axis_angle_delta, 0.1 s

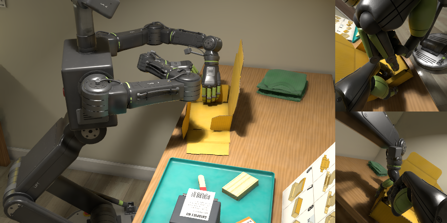R 437 144 939, 56 2 -83, 83 -12 55, 0, tips 21 44 80, 18 47 124, 6 44 75, -10 40 67, -23 39 60. L 488 133 866, 2 17 -98, 26 95 17, 25, tips 15 -27 125, 21 -67 126, 4 -67 125, -13 -67 121, -28 -69 109. Base. Camera 67 -1422 1732, 14 85 -50, 98 -17 -2

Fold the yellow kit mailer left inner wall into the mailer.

right position: 0.0 0.0 0.0; thumb: 0.1 0.0 0.0; index: -0.1 0.0 0.0; middle: 0.0 0.0 0.0; ring: 0.0 0.0 0.0
left position: 0.0 0.0 0.0; gripper: 2.4; thumb: -0.1 -0.1 -0.1; index: 0.0 0.0 0.0; middle: 0.1 0.1 0.1; ring: 0.0 0.0 0.0; little: 0.0 0.0 0.0
base: 0.0 0.0 0.0
